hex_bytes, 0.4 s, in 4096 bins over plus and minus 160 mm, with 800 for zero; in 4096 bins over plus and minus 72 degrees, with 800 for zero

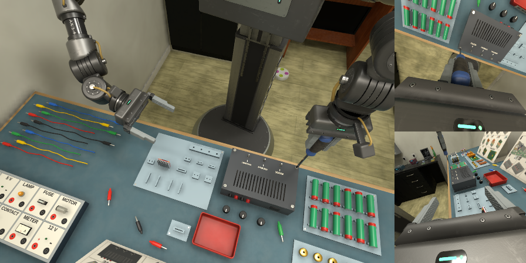R -115 554 372, 88 26 -39, -40 0 -92, 110. L 291 500 269, 1 100 0, -98 1 19, 29. Base. Camera 719, -1 85 53, 100 2 0

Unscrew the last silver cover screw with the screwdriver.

8008008008008008000007FA8007FF8047FC344FFF800800800
